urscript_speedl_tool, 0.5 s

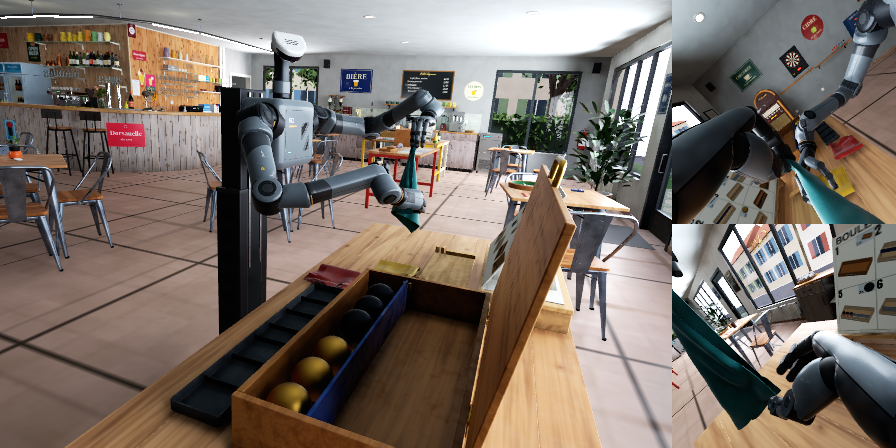R 269 296 1455, 1 44 90, 100 0 -1, 31, tips 17 23 123, 26 71 125, 6 71 125, -15 72 121. L 290 103 1558, -18 89 -43, 34 47 82, 0, tips 13 -44 123, 24 -49 124, 6 -52 126, -13 -48 121. Base. Camera 495, 1 26 97, 100 -6 0

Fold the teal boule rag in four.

speedl(in_tool([0.014, -0.018, 0.031, 0.00, 0.00, 0.00]), a=5) # right
rq_move(184) # right
set_thumb([0.000, 0.005, -0.001]) # right
set_index([0.000, -0.002, 0.000]) # right
set_middle([0.000, -0.003, 0.001]) # right
set_ring([0.000, -0.002, 0.000]) # right
speedl(in_tool([0.000, 0.000, 0.000, 0.00, 0.00, 0.00]), a=5) # left
rq_move(255) # left
set_thumb([0.000, 0.000, 0.000]) # left
set_index([0.000, 0.000, 0.000]) # left
set_middle([0.000, 0.000, 0.000]) # left
set_ring([0.000, 0.000, 0.000]) # left
set_base([0.000, 0.000, 0.000])
